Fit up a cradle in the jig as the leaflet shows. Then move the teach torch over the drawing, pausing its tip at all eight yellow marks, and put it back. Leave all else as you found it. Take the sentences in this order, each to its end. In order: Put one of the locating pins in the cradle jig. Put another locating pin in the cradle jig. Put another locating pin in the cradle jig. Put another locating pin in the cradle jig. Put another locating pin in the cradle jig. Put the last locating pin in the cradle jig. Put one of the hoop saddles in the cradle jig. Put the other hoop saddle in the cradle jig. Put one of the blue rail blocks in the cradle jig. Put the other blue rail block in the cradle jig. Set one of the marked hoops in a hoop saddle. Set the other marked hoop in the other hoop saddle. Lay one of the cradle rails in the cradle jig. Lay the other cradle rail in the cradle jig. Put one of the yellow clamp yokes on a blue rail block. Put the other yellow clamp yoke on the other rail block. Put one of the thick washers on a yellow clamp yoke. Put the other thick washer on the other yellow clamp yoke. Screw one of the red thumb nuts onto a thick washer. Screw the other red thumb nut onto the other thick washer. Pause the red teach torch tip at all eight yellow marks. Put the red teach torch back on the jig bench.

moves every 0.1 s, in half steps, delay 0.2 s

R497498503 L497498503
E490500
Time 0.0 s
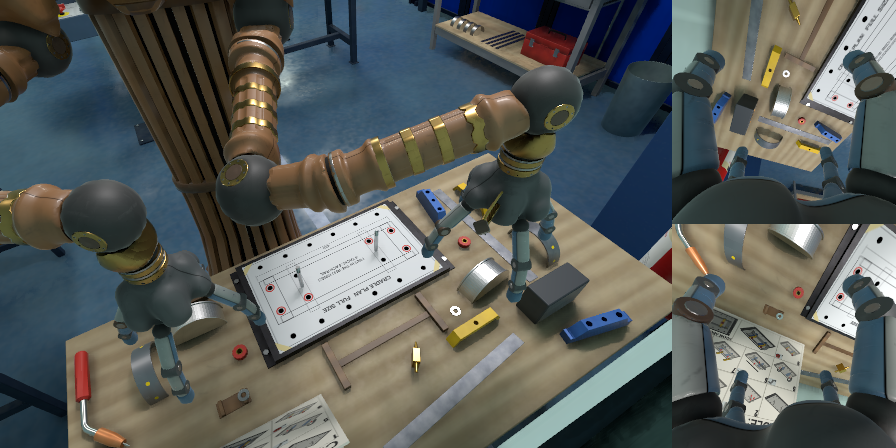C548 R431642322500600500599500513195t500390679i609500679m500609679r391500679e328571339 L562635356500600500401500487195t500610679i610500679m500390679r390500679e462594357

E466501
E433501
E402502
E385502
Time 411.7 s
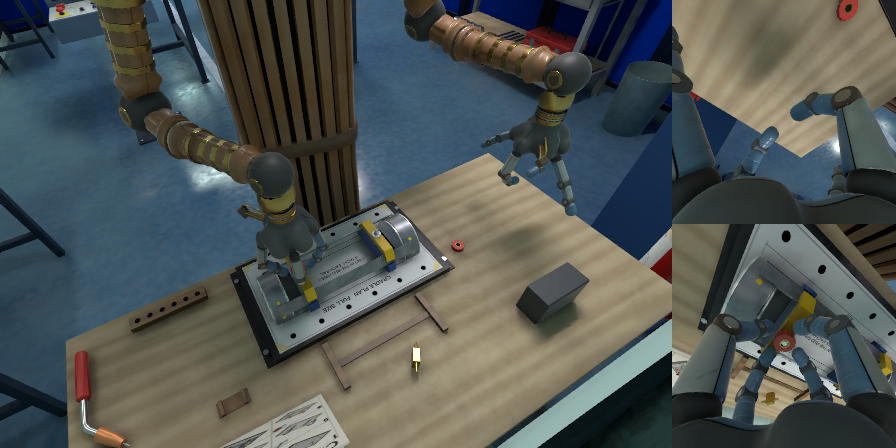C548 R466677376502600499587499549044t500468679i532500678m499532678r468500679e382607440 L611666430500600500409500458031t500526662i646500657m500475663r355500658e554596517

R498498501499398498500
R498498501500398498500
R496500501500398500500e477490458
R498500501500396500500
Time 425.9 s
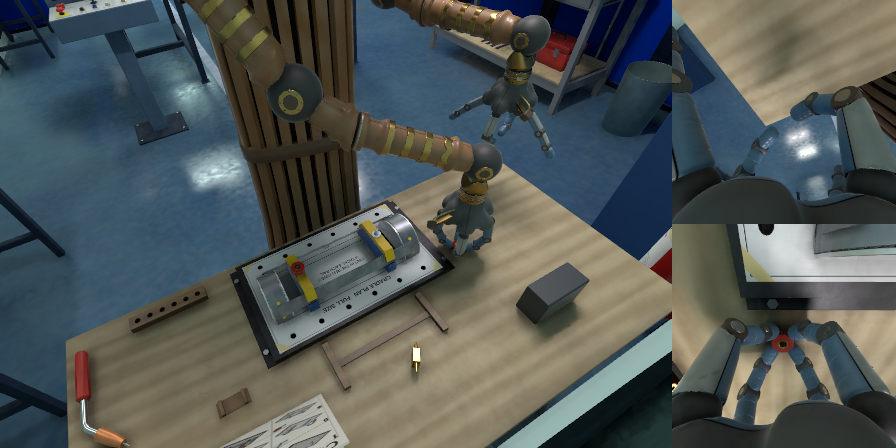C548 R571699405501600500529500596027t500476678i521500678m500523678r475500678e474590417 L606662469500600500430500429031t500526662i646500657m500475663r355500658e530582542

hold
R498478501
R500456502500496500500
R497440503500488500500
R495426503500480500500
R484414498500470502500
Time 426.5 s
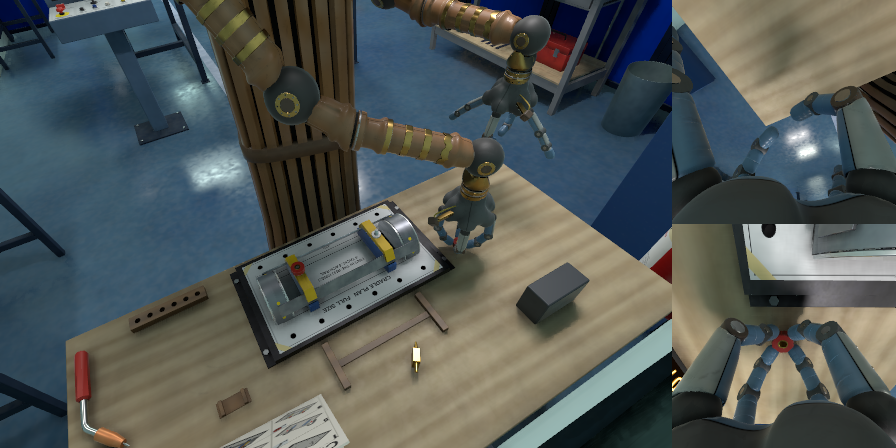C548 R571693405501600500526500596027t500476678i521500678m500523678r475500678e470593417 L606662469500600500430500429031t500526662i646500657m500475663r355500658e530582542

R470408497500462502500
R445416498501458502500
R425430497501456502500
R409450495500454502500
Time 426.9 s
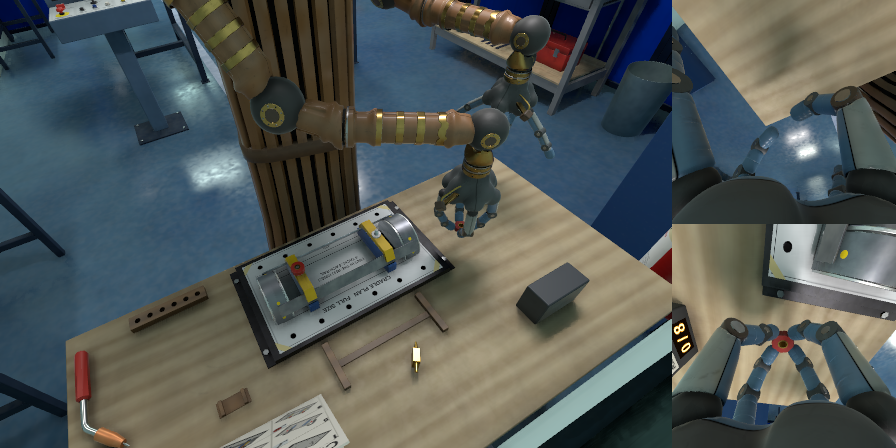C548 R568677405501600500506500600027t500477678i521500678m500523678r475500678e463596416 L606662469500600500430500429031t500526662i646500657m500475663r355500658e530582541

R399468495500452502500
R394484498501452502500
R395494500500454502500
R395498500500458502500
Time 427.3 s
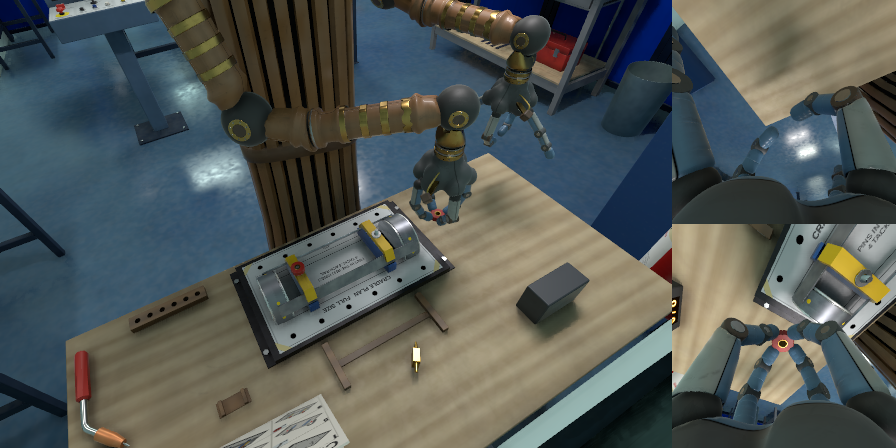C548 R546664403502600500467500594027t500477678i521499678m501523678r475501678e440606422 L606662469500600500430500429031t500526662i646500657m500475663r355500658e531582541

R398500499499462504500i477502487m499477488r523498487
R404504496499468504500
R419508496500474502500
R447522498500484502500
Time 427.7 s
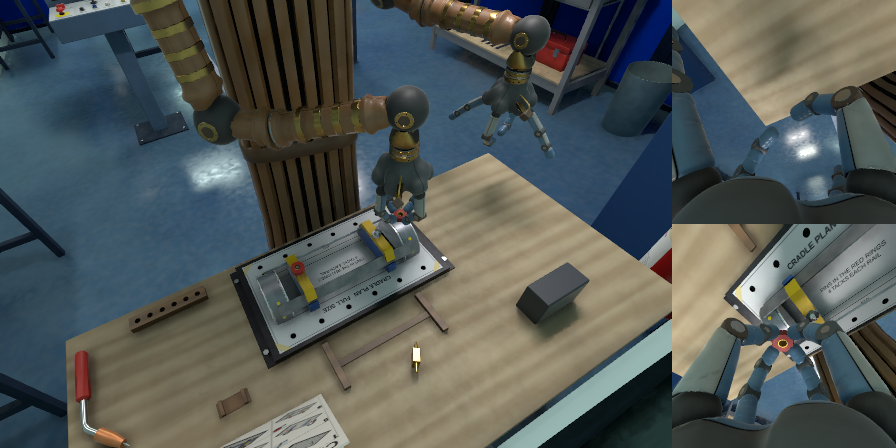C548 R524664403502600501440501580027t500477678i521499678m501523678r475501678e423611435 L606662470500600500430500429031t500526662i646500657m500475663r355500658e531582541

R475534500500492502500
R490524500
hold
hold
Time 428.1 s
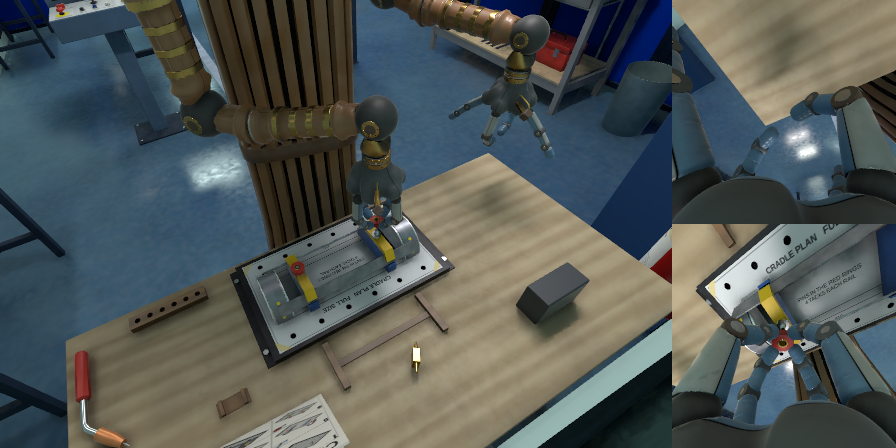C548 R514669402501600501432500573027t500476678i521500678m501523678r475500678e417611440 L606662470500600500430500429031t500526662i646500657m500475663r355500658e531582541

Rm498477487
R498500501
R500502498500500502500t500513493i481502489m498481489r521498488
R505504497501500502500t500510495i485502492m499484492r517498491
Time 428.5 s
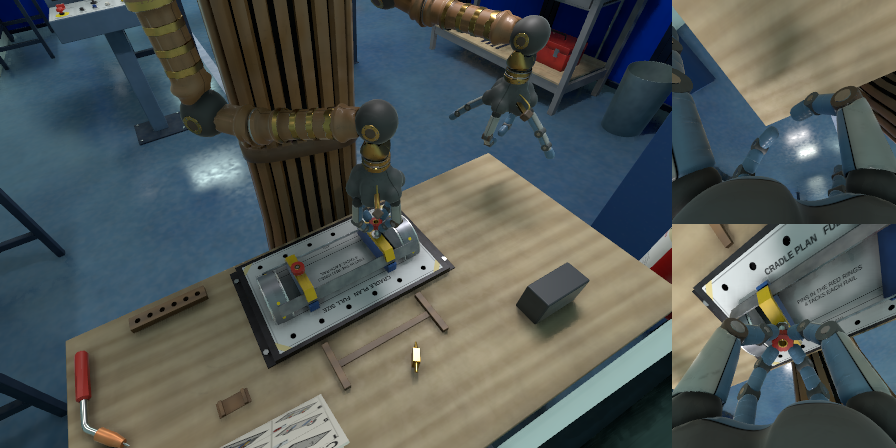C548 R514669402501600501432500573027t500476678i521500678m500523678r475500678e417611440 L606662470500600500430500429031t500526662i646500657m500475663r355500658e531582541

R504504499
R500502498
R498504500r518499491
R498508500
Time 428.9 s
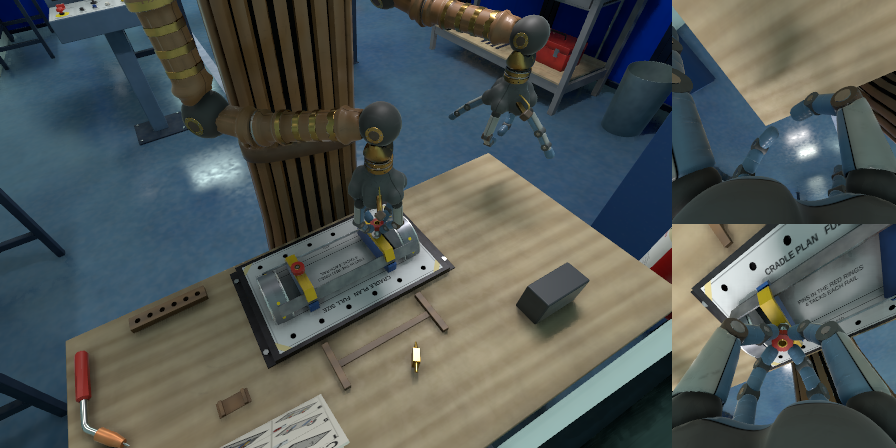C548 R515670402499600501432499573027t500476678i521500678m499523678r474499678e419611438 L606662470500600500430500429031t500526662i646500657m500475663r355500658e531582541

R498510501
R498508501
R500508502
R500510500
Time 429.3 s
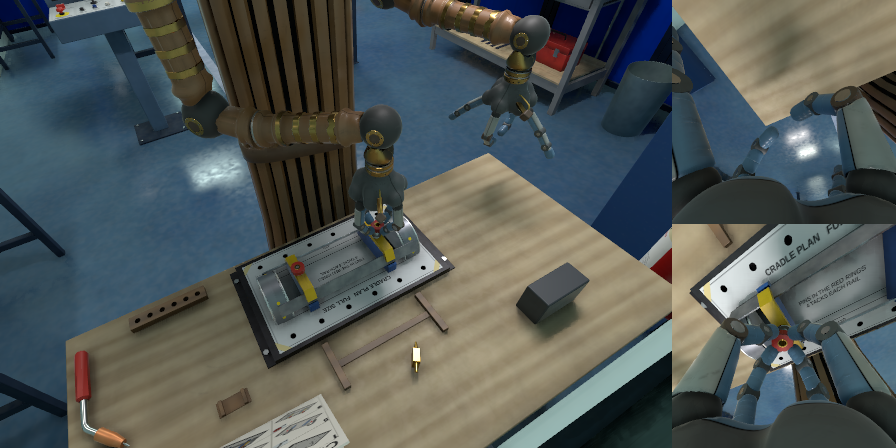C548 R515672402499600501432499573027t500476678i521500678m499523678r474499678e419611439 L606662470500600500430500429031t500526662i646500657m500475663r355500658e531582541

R498510500
R498512500t500512494i483501491m500482490r520500489
R500514500t500514492i481501489m500479488r523500487
R500510500t500515492i480501489m500478488r524500487
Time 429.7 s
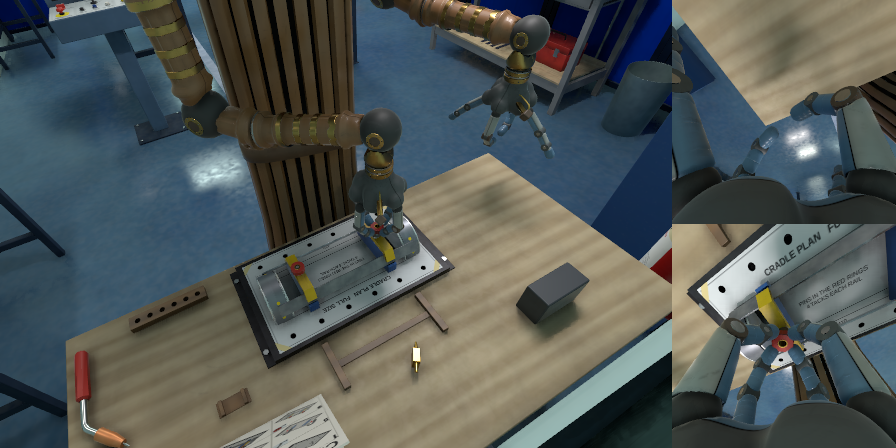C548 R515674402499600501432499573027t500476678i521500678m499523678r474500678e419611439 L606662470500600500430500429031t500526662i646500657m500475663r355500658e531582541

R500506500i478500488m499476487r524499486
R500504500m499476486
hold
hold
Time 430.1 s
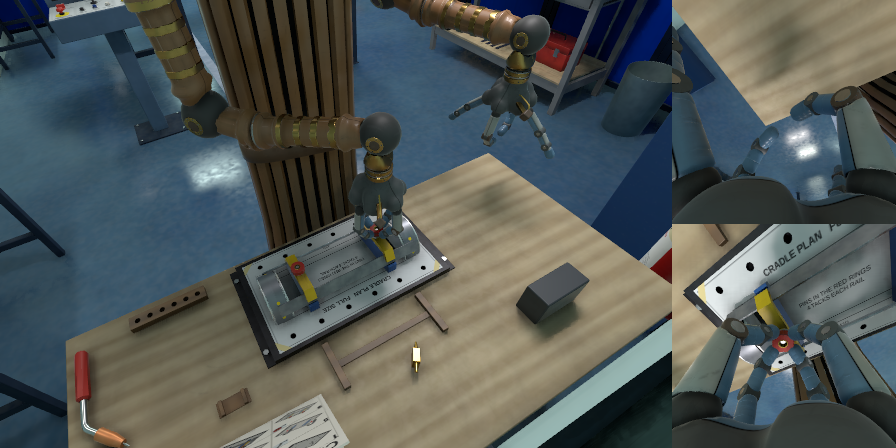C548 R515675402499600501432499573026t500477677i521501678m500523678r475500678e419611439 L606662470500600500430500429031t500526662i646500657m500475663r355500658e531582541

R498500500
hold
hold
hold
R498500500
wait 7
R498502500500538500500
R500504500500578500500i479501488m499477487r523499487
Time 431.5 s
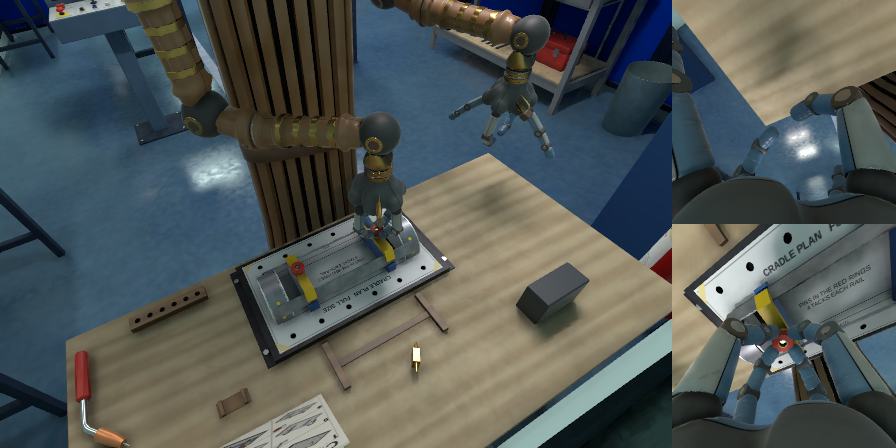C548 R515675402500600501432499573026t500477678i521500678m500523678r475500678e418611439 L606662470500600500430500429031t500526662i646500657m500475663r355500658e531582541

R500504498500592500500
R500504498500594500500t499513493i480501489m499478488r522498488
R500504498500594500500
R501504496500594498500
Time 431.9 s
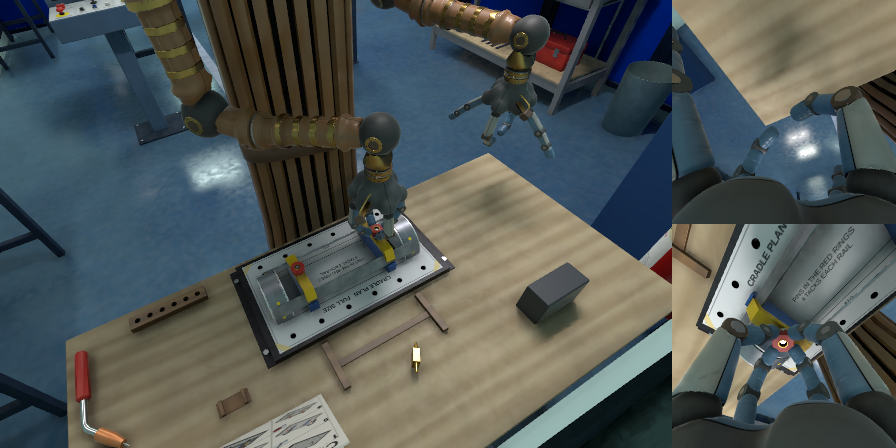C548 R515675402500600501481499598026t500477677i521500678m500523678r475501678e418611439 L606662470500600500430500429031t500526662i646500657m500475663r355500658e531582541

R501504496500596498500
R501504496500596500500
R499504496500596500500i480501489m498479488r521498488
R499504496498596500500
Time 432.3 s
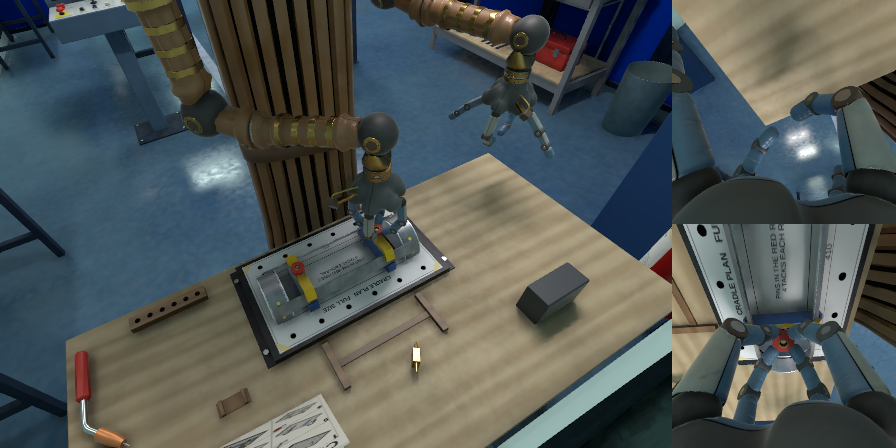C548 R515675402501600501551498586027t500477678i522500678m501523678r475501678e418611440 L606662470500600500430500429031t500526662i646500657m500475663r355500658e531582541

R499504494498594500500
R497504493500594500500
R497504493500596500500
R497504493500596500500
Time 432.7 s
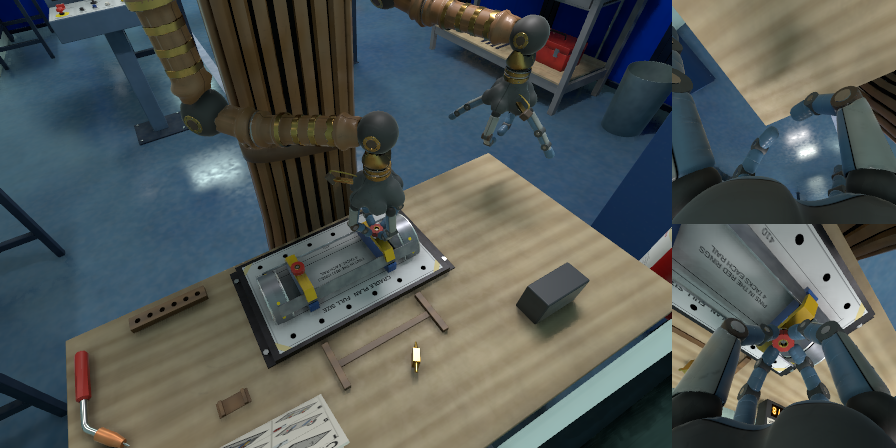C548 R515675403501600500592499539027t500477678i522500678m501523678r475501677e418611440 L606662470500600500430500429031t500526662i646500657m500475663r355500658e531582541

R497504493500596500500i480502489m497479488r520497489
R497504493498596500500
R495504495498594500500
R495504495500592500500
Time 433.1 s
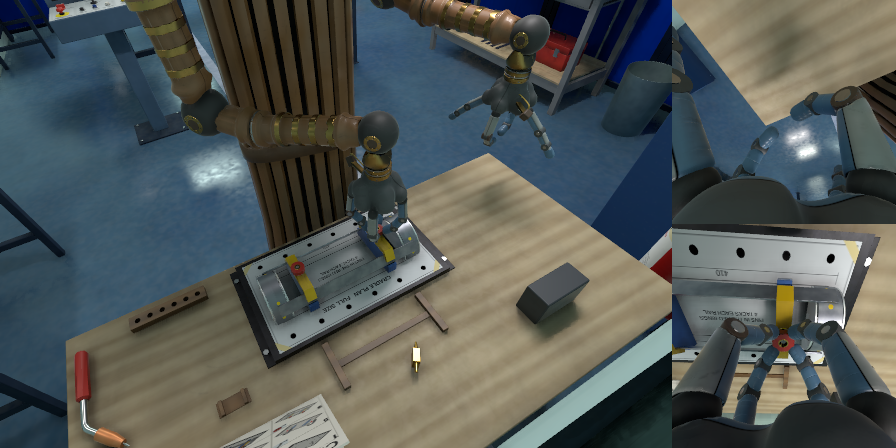C548 R515675403501600500594499467027t500477678i522500678m501523678r475500677e418611440 L606662470500600500430500429031t500526662i646500657m500475663r355500658e531582541

R495504495500592500500
R495504495500592500500
R495504495500590500500m497480489r520499489
R495504497500592502500
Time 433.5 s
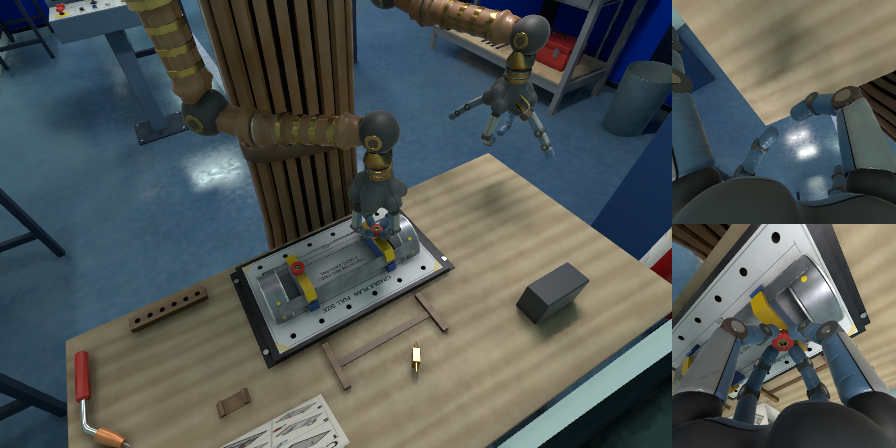C548 R516675402501600499542499409027t500476678i522500678m500523678r475500677e418611440 L606662470500600500430500429031t500526662i646500657m500475663r355500658e531582541

R495504497500594502500
R495504497500596500500
R494504499500596500500
R494504499500594502500
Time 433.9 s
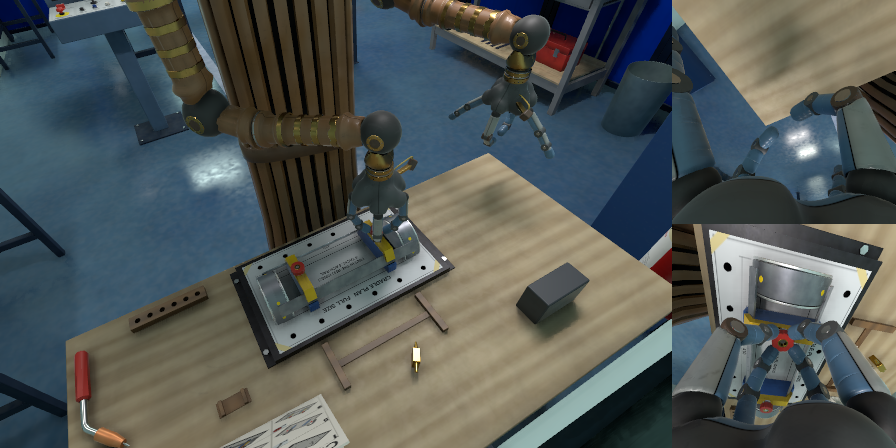C548 R516675402499600499482499402027t500476678i521500678m500523678r475499677e419611440 L606662470500600500430500429031t500526662i646500657m500475663r355500658e531582541

R494504499500594502500
R496504499500596500500
R496504501500596500500
R496504501500592500500
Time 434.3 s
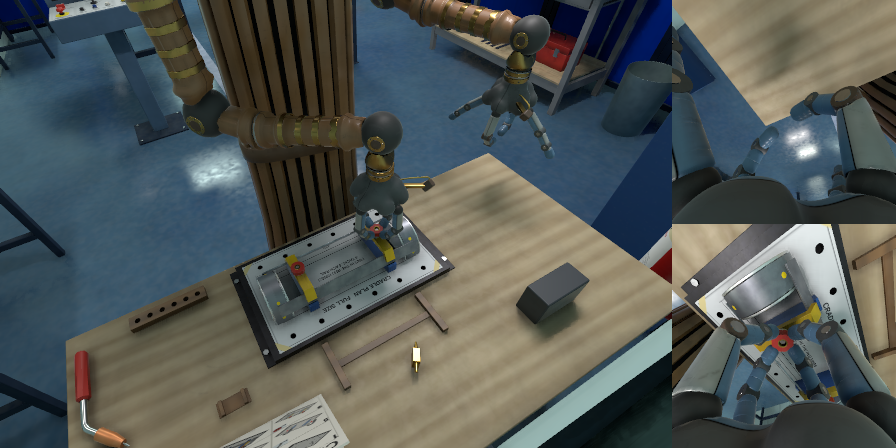C548 R516676402498600500421499439027t500476678i521500678m500523678r475499677e419611439 L606662470500600500430500429031t500526662i646500657m500475663r355500658e531582541

R496504501500562500500
R496504501500524500500
hold
Ri482501491m500480490r521500489
